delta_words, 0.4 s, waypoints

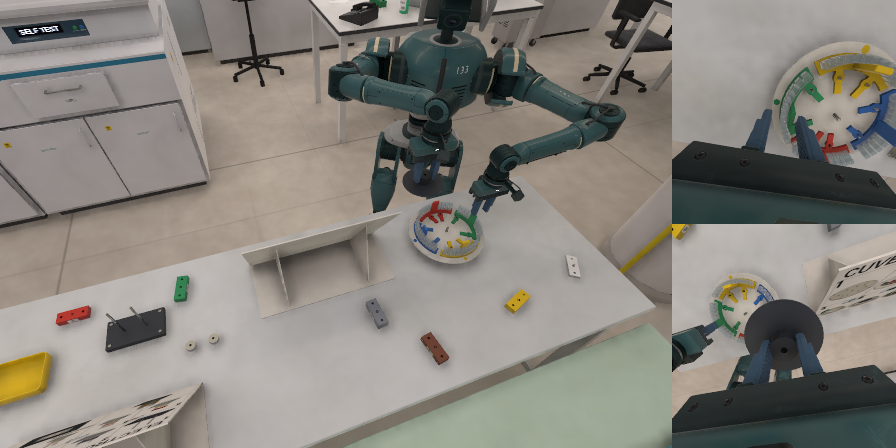R 243 628 714, 0 100 1, -96 0 -27, 34. L 472 821 773, 0 100 0, -94 0 -33, 34. Base. Camera 937, 0 76 65, 100 -1 0

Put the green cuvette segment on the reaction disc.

R right 66 down 94 away 19 ccw 12 close 34 L right 94 up 32 away 32 B500500500
